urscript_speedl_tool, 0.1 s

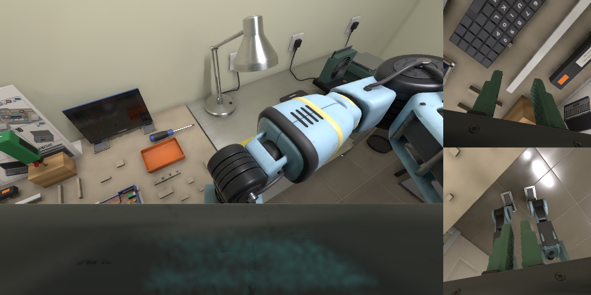R 22 446 122, 0 100 1, 100 0 0, 11. L -664 483 157, 1 100 -1, -80 1 60, 38. Base. Head 0 54. Camera 1418, 0 81 58, 100 0 0

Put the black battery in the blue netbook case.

speedl(in_tool([0.000, 0.000, 0.000, 0.00, 0.00, 0.00]), a=5) # right
rq_move(230) # right
speedl(in_tool([0.013, 0.051, 0.022, -0.02, 0.02, -0.73]), a=5) # left
rq_move(167) # left
set_base([0.000, 0.000, 0.00])
set_head([0.00, 0.00])
